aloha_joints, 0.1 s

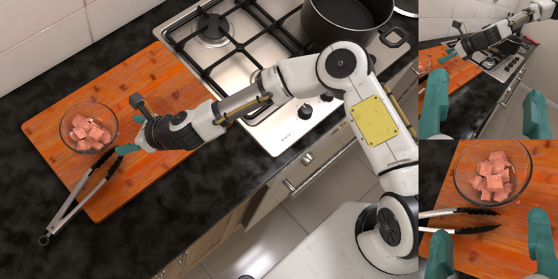R joints 27 82 56 96 38 -31 83, 579 7 158, 63 32 -71, 45 -89 0, 72. L joints 85 38 26 127 -131 -85 -151, 309 279 349, 45 -89 -7, -88 -46 9, 72. Torso joints 907. Camera 152 255 1138, 28 -35 -89, -65 -75 9
[1.484, 0.667, 0.458, 2.213, -2.289, -1.484, -2.638, 1.00, 0.476, 1.425, 0.985, 1.681, 0.656, -0.543, 1.452, 1.00, 0.907]

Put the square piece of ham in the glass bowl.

[1.483, 0.667, 0.458, 2.213, -2.288, -1.482, -2.638, 1.00, 0.496, 1.414, 0.990, 1.721, 0.652, -0.555, 1.460, 1.00, 0.907]
